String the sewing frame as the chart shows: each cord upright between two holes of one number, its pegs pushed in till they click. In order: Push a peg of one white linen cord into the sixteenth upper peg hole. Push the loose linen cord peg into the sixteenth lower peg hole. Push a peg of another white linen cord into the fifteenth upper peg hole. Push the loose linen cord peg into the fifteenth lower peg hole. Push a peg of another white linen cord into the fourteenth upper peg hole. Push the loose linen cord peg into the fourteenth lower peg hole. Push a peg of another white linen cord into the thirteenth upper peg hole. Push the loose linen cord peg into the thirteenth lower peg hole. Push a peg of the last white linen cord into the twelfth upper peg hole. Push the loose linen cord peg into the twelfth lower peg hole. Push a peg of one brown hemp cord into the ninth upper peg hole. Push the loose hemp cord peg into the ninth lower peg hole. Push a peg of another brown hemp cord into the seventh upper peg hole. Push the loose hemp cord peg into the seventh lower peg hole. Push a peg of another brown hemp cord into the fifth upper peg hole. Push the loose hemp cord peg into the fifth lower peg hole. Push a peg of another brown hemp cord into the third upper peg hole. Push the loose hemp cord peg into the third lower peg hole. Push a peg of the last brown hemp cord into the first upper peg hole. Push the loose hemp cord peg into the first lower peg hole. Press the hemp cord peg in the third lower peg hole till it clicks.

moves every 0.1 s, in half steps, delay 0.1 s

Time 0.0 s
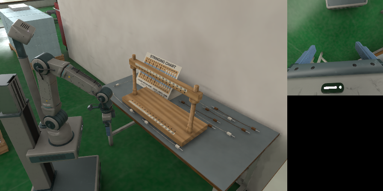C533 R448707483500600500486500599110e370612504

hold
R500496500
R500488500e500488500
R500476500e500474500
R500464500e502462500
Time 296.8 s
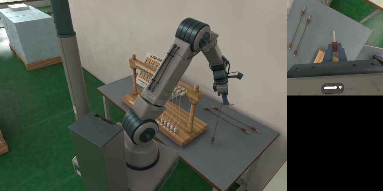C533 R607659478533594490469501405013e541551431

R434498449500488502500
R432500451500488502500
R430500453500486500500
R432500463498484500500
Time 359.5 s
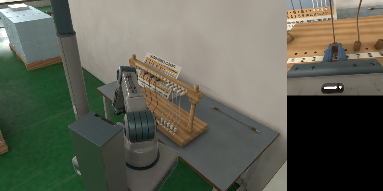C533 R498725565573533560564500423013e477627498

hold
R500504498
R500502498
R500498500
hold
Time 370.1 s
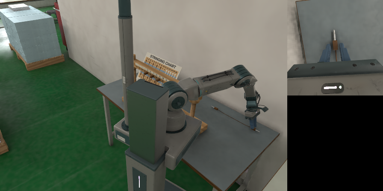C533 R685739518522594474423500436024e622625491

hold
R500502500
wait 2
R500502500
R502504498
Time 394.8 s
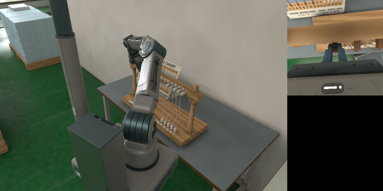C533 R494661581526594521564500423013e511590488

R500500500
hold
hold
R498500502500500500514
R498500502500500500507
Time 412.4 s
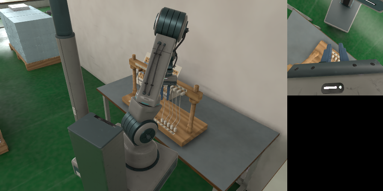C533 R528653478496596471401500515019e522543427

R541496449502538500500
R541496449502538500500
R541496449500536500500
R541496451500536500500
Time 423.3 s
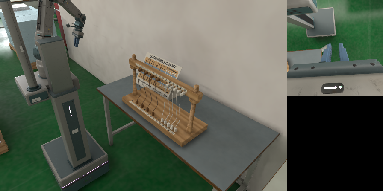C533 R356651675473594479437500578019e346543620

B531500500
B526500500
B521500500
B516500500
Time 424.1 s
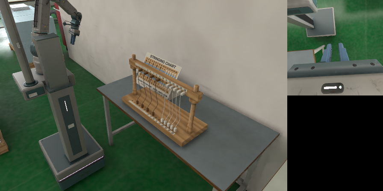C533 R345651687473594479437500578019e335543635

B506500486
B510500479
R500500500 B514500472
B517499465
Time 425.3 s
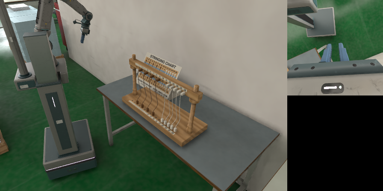C533 R367651698467594490470499596019e337543653

B540497420
B542497418
B543497417
B544496415
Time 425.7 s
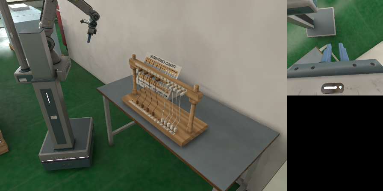C533 R379651701466594497491499600019e340543662

B544496413
R502500498 B544496413
B544496414
B544496414
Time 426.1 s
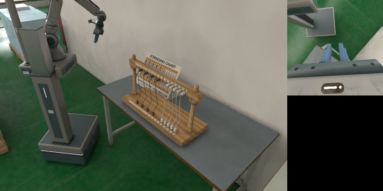C533 R395651700466594506517499599019e348543672

B544496416
B543496417
B542496419
R500500500 B540496422
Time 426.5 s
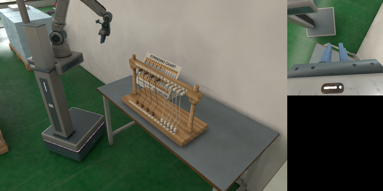C533 R412651694469594515543499590019e360543682

B538497426
B536497430
R500500500 B534497434
B532497437
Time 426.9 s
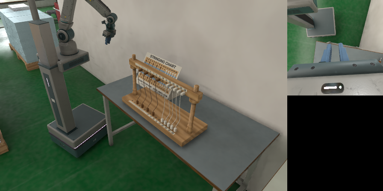C533 R423651687473594522562499579019e370543686

B530498444
R500500500 B527498450
B524498455
B520498460
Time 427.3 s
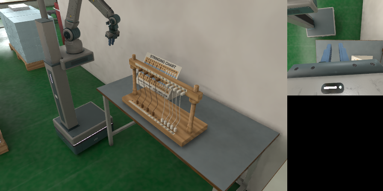C533 R430651682477594525572500569019e376543688

B517498467
B514499474
B511499480
R500500502 B507499486
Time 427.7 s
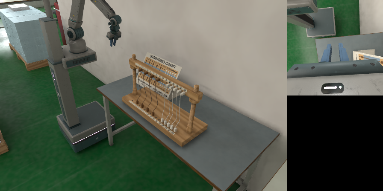C533 R434651677479594527579499562019e382543689

B503499491
hold
hold
hold
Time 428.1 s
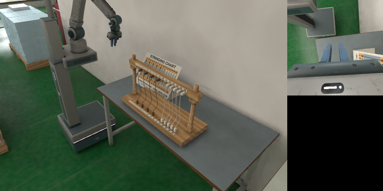C533 R435651677479594528579499561019e383543689

hold
hold
hold
hold
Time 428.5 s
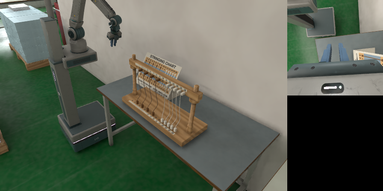C533 R435651677480594528580499561019e383543689

B500500500
B505500503
B518500510
B534501521
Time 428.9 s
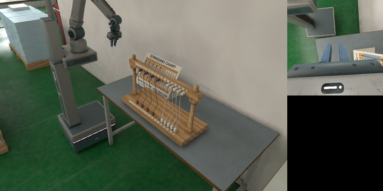C533 R436651677480594528580499560019e385543690

B546502533
B549502537
R500500502 B542502531
B528502523
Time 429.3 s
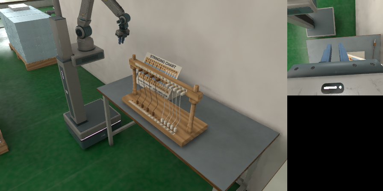C533 R451651695478594526576500565019e397543702

B513502513
R495498494 B511502502
B522501495
B538501492
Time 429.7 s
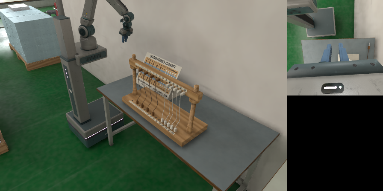C533 R456651701477594526574499567019e403543709

B550501493
B558501492
B562501490
B561501489
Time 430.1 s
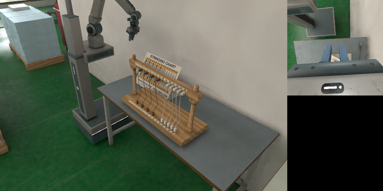C533 R475651716478594526575499566019e422543725

B556501489
B547500489
B536501491
B521501496
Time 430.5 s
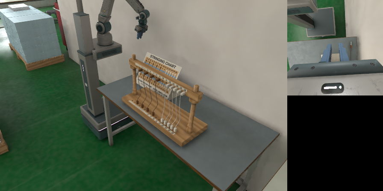C533 R491651727478594527577500564019e438543737

hold
hold
hold
hold
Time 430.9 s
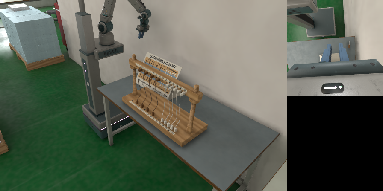C533 R491651728479594527577499563019e439543738

hold
hold
hold
hold
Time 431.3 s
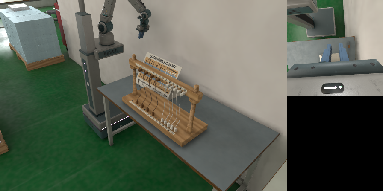C533 R492651728479594527577499564019e439543738

R504506502500500500505 B500500500
R509512505
R517524508500502500500
R525536511
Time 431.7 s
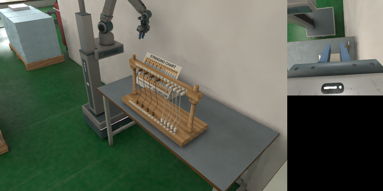C533 R493653729478594527577499564024e440543738

R534548516500502500500
R543558521500502500500
R551568524500504500500
R557576522500504500500
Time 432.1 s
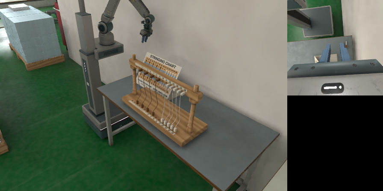C533 R500664733479594527578500562024e450548736

R556580518500504500500
R552582514498504498500
R545582507
R538584500500502498500
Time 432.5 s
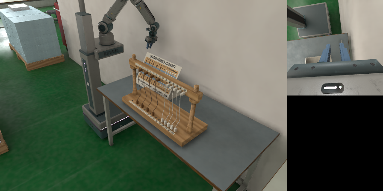C533 R512681736479594527580500560024e465558733

R533588492
R529592489e553568472
R527590487
R524586483
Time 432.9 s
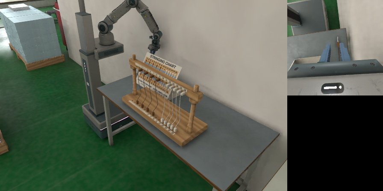C533 R519702734479594528580500560024e481576727

R520582482
R516576484
R513566487
R511556491
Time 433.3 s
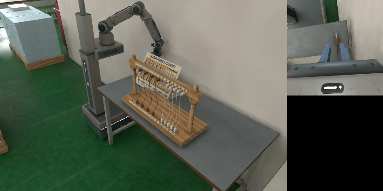C533 R523718731479594528580500560024e488589724

R508544495
R504532498
R504520500
R502512500
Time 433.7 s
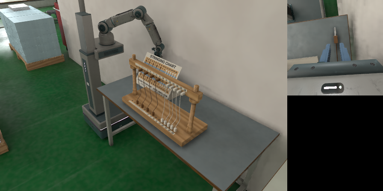C533 R524726730480594528580500560024e491595723

R502506500
hold
hold
hold
R498504502
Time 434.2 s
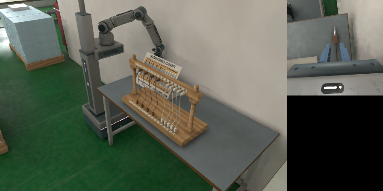C533 R525726730480594528580500560024e491596723

R498510502
R495518507
R495526509
R493536513
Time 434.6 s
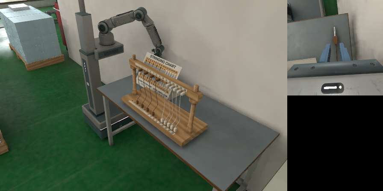C533 R524730731480594528580500560024e492598723

R493540513500502500500
R491538513
R493534509
R495524507
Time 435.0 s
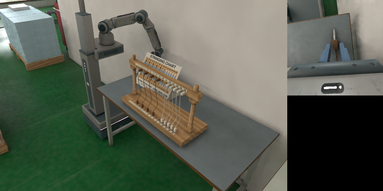C533 R522738734480594528581500559024e494604723

R496514504
R498506504
R500502502
hold
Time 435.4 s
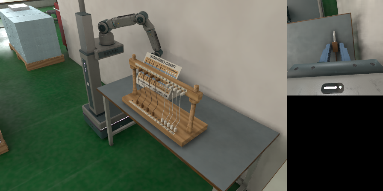C533 R522740735480594528581500559024e495606723

hold
R500500500500500500476
hold
hold
hold
